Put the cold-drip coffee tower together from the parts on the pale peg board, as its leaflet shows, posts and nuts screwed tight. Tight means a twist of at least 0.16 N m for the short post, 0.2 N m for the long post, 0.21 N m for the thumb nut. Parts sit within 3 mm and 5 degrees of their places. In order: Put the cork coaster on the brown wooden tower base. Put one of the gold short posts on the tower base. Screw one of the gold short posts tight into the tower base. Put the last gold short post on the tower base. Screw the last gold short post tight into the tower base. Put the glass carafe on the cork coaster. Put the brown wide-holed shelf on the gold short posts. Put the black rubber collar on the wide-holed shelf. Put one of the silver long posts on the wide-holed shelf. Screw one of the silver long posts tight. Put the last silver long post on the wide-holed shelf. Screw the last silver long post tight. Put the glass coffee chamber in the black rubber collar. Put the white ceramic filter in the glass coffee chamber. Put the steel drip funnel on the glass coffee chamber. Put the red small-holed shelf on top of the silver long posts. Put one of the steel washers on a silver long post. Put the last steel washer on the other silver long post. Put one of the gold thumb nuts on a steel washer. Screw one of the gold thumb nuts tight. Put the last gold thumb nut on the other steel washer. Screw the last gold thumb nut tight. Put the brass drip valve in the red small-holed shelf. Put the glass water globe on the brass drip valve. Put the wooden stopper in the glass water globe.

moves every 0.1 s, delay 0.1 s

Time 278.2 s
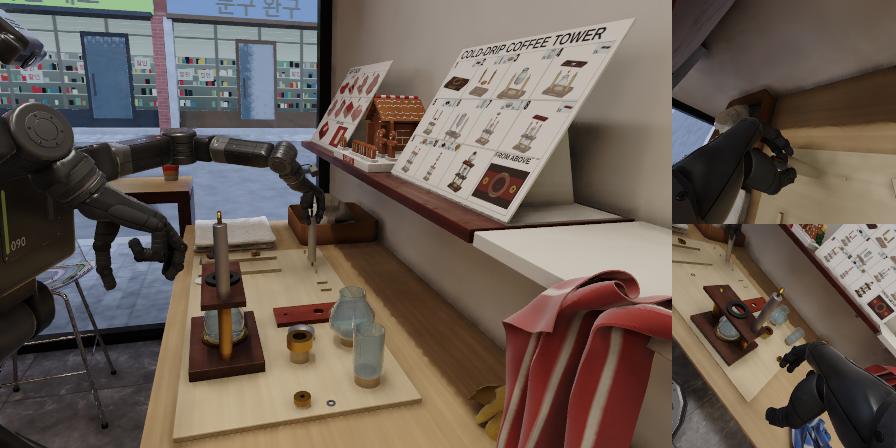C517 R434564399501600500583500556063t515508625i524585626m506586626r490540566l478539559e378521314 L487589576500600500435500424017t515470625i524439626m506437626r490460559l479460554e392536573

Re499499500 L480472454500496500500t501482494i498508497m500510496r500499497l500499498e497488500
L477474447500495500500t502481494r500499498l500499498e500488498
L475478444500495501500e506490495
L475476444500495501500r500499499l500499499e509488493
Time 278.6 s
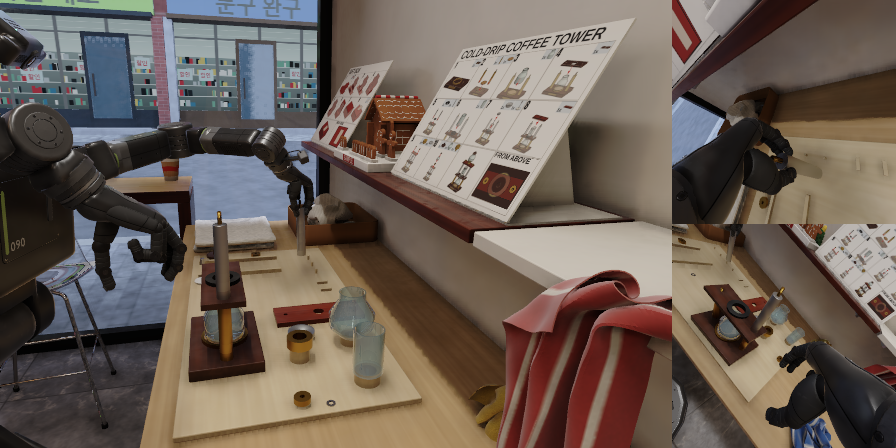C517 R434564398501600500583499556063t515508625i524585626m506586626r490540566l478539559e377521315 L478578555501600501441501419017t515470625i524439625m506437626r490459557l478459552e392531573

L475478445500494501500e514488490
L475477444500494500500e516483487
L474477444500495500500
L473477444500495501500e520475479
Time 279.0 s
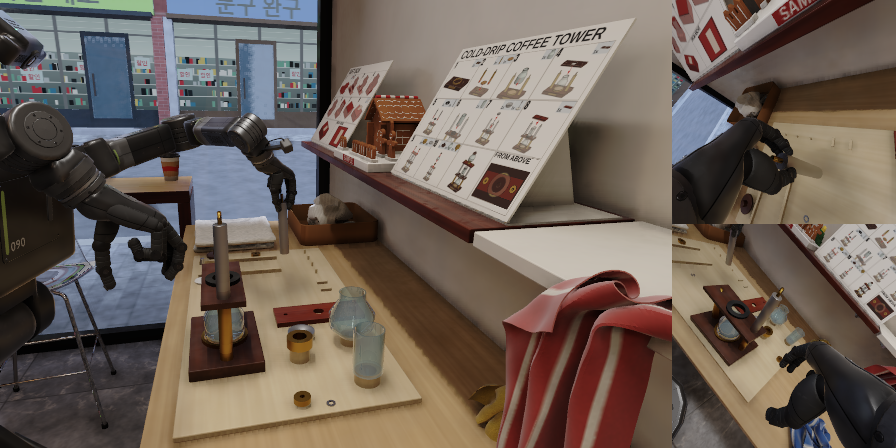C517 R434564398501600500583500556063t515508625i524585626m506586626r490540566l478539559e378521315 L467569532501600501448501415017t515470625i524439625m506437626r490458556l478458551e399525567

L475477445499495501500e519463472
L476477444499495501500e515450465
L476477445500494501500e510444459
L475477445500494501500e504440451
